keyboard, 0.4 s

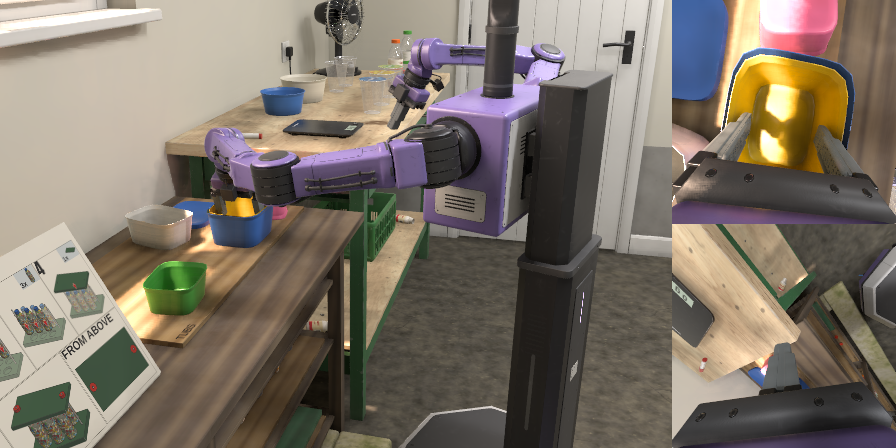R 153 428 1910, -39 91 16, 63 39 -67, 0. L -238 598 1676, 9 93 36, 96 1 -27, 88. Base. Camera 1411, 0 35 94, 100 1 0

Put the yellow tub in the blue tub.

L> f1 z6
